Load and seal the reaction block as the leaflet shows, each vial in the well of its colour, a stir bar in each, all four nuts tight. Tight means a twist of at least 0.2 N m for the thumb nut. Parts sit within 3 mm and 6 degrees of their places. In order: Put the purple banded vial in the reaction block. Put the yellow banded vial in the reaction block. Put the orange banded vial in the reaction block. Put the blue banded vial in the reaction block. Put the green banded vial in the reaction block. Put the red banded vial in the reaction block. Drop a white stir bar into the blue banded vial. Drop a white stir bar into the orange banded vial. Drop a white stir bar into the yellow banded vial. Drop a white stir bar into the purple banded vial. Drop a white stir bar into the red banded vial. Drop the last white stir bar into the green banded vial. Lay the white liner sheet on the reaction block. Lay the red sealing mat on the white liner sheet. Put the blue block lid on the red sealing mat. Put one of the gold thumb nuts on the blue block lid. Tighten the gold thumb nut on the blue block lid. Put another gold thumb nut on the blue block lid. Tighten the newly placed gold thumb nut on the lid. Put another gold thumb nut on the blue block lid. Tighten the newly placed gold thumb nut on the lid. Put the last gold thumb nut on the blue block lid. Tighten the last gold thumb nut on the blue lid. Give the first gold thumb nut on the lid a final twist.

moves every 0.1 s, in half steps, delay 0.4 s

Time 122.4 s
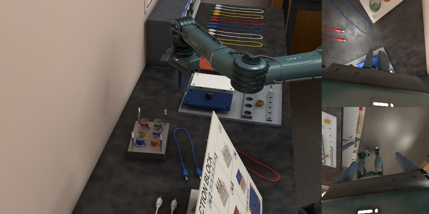C532 R695643661501600500594500535110e761622660 L522690590504600504440499580014e558641522

L622534561513504481500
L621528563513502481500
Re500502500 L621526565513502479500e490498544
L615522566515504477500e488496551
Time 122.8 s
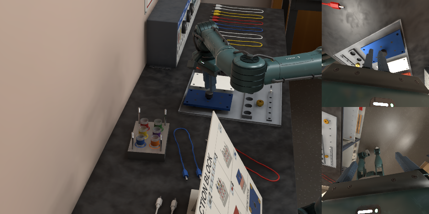C532 R695643661501600500594500535110e761622660 L547697603515598511442500581014e557641524

L611516566515504477500e490498554
L596514552513504479500e492504550
L578510543511502484500
L551506530508502488500
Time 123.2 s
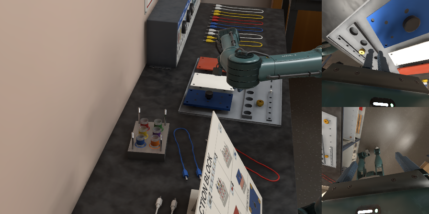C532 R695643661501600500594500535110e761622660 L573704616528594519444500583014e555642531

L531502519506502492500
L512502510504500496500
hold
L500500500
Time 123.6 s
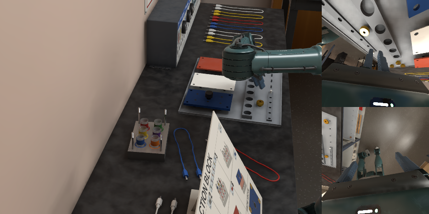C532 R695643661501600500594500535110e761622661 L593707628541587527446500584014e554642542

hold
hold
L506504504
L512510508
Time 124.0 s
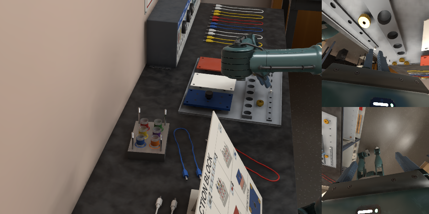C532 R695643661501600500594500535110e761622660 L597707630545585528446500584014e553643544

L523516515
L529522519
L527526517
L521528513
L514524509
L508516506
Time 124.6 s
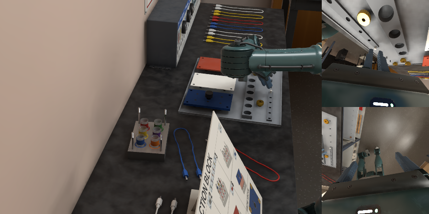C532 R695643661501600500594500535110e761622660 L600709632545585528447500584014e553643547

L504508502
hold
hold
L500500500500500500492
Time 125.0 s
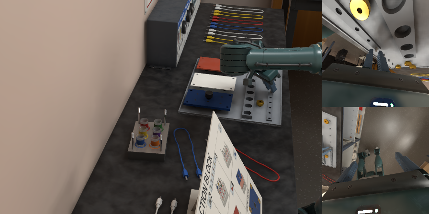C532 R695643661501600500594500535110e761622660 L605715635545585528447500585014e554645553

hold
hold
hold
hold
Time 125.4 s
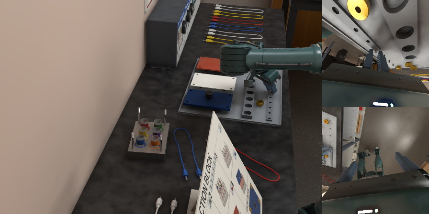C532 R695643661501600500594500535110e761622660 L605716635545585528446500584014e554645554

hold
L500490500
L500478500
L494464496
L482456491498500502500
L455456476496498506500
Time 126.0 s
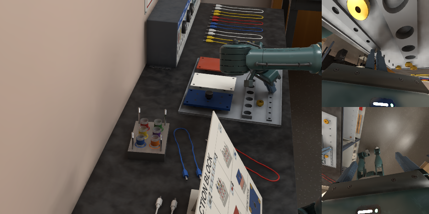C532 R695643661501600500594500535110e761622660 L605716636545585528446500584007e554645554

L430460459494498510500
L408466444491498514500
L393472436489498516500
L385478430487496521500
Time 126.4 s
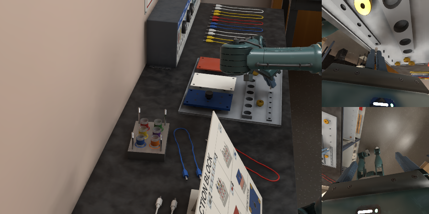C532 R695643661501600500594500535110e761622661 L603709634544585528446500584007e553643551

L385482428485496523500
L385486426483496523500
L383486426483496523500
L385486424483496523500
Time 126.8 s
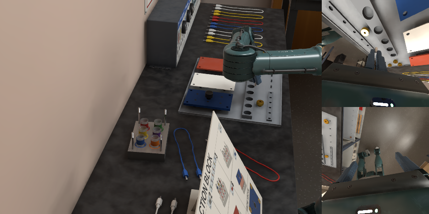C532 R695643661501600500594500535110e761622660 L585701623535590524445500583007e554641536

L387488422483496523500
L387488418483496523500
Re500498500 L389486416483496523500e511508472
L391486416483496523500e511510478
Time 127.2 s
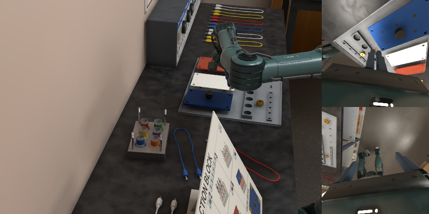C532 R695643661501600500594500535110e761622660 L560697607520597514442500582007e557641525

L389486418485496521500e507506484
L391490420485496519500e506502490
L395492426489496516500
L410496439490498512500
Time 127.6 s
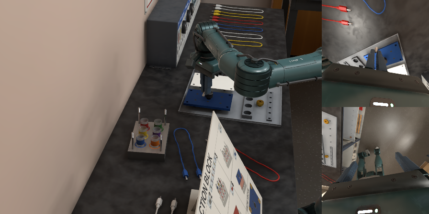C532 R695643661501600500594500535110e761622660 L536694590504600503440500580007e560642517

L428498453492500508500
L449498468494500506500
L467498481
L484500493
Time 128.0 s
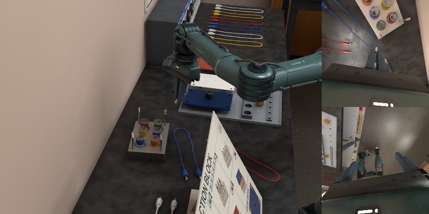C532 R695643661501600500594500535110e761622660 L514692573491599494437499578007e561643515

L496500498
hold
L500500500500500502500
hold
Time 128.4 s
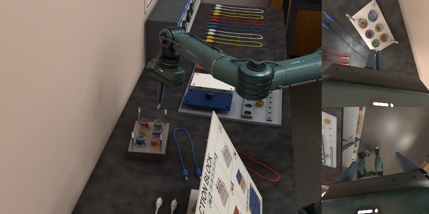C532 R695643661501600500594500535110e761622660 L502691566488599490437500578007e560642516

hold
L500508500
L500516500
L500528500
